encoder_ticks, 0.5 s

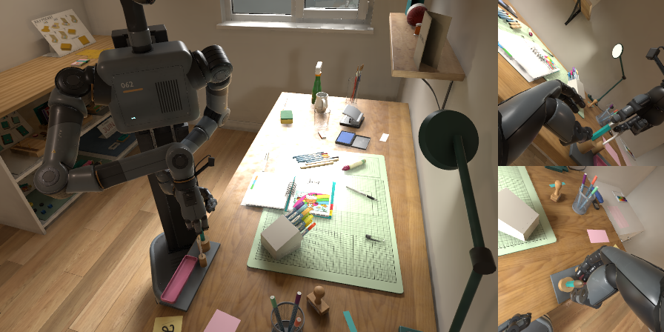R joints 46 28 -72 117 33 -95 89, 417 53 134, -30 1 -95, 95 1 -30, 26, tips 17 25 124, 25 68 125, 6 68 125, -13 40 66. L joints -33 9 -59 105 68 83 11, 313 69 90, 100 -10 0, -10 -100 -1, 40, tips 17 -19 123, 26 -75 125, 6 -75 124, -13 -40 67. Torso joints 690. Base. Camera 1155 15 863, -78 22 -59, 30 95 -5
2572,2371,1230,3383,2418,962,3057,26,17,25,124,25,68,125,6,68,125,-13,40,66,1675,2155,1381,3237,2819,2987,2178,40,17,-19,123,26,-75,125,6,-75,124,-13,-40,67,690,0,0,2048

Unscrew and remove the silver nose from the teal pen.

2574,2370,1228,3382,2418,961,3054,11,17,34,124,25,61,125,6,59,125,-13,40,67,1675,2155,1381,3238,2819,2987,2178,39,16,-19,123,26,-75,124,6,-75,124,-13,-40,67,690,0,0,2048
